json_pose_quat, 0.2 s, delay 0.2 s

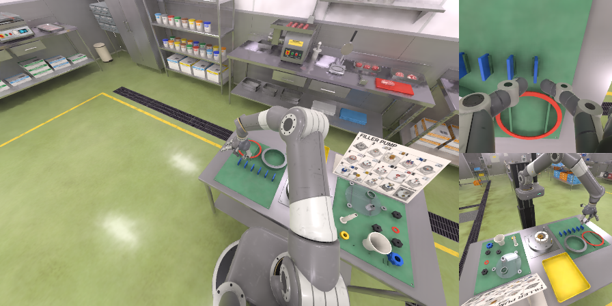R 583 371 89, 0 0 -100, 9 100 0, 18, tips 0 -23 175, 30 124 158, 0 17 177, -30 123 158. Base. Camera 8 188 910, 55 25 -80, 41 -91 0
{"arm": {"position": [0.583, 0.371, 0.089], "rotation": [0.001, 0.047, 0.999, 0.001], "gripper": 0.018, "thumb": [0.000, -0.023, 0.175], "index": [0.030, 0.124, 0.158], "middle": [0.000, 0.017, 0.177], "ring": [-0.030, 0.123, 0.158]}, "base": [0.000, 0.000, 0.000]}

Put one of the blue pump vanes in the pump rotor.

{"arm": {"position": [0.583, 0.372, 0.071], "gripper": 0.026, "thumb": [0.000, -0.026, 0.175], "index": [0.030, 0.125, 0.157], "middle": [0.000, 0.024, 0.178], "ring": [-0.030, 0.124, 0.157]}}
